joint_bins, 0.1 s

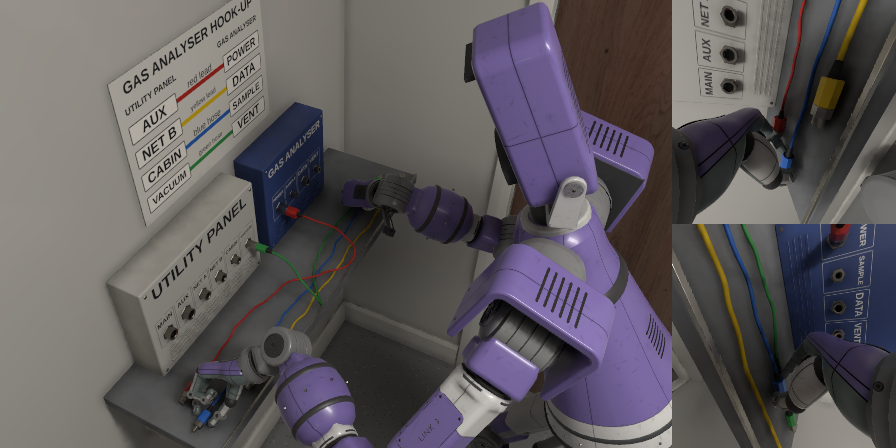R joints 36 18 -12 106 -18 -76 -12, 538 -311 15, 11 -68 -73, 98 18 -1, 12, tips 15 27 124, 15 66 125, 6 43 75, -10 40 66. L joints 46 44 -34 104 -2 -76 13, 542 351 14, 11 67 -73, -98 17 1, 13, tips 15 -27 124, 15 -66 126, 6 -43 74, -10 -40 66. Torso joints 449. Base. Camera 23 821 1108, 34 -65 -68, -89 -46 0

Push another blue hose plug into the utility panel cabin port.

128 128 128 128 128 129 128 17 128 128 128 128 128 128 128 128 128 128 128 128 128 128 128 128 128 128 128 16 128 128 128 128 128 128 128 128 128 128 128 128 128 128 128 128
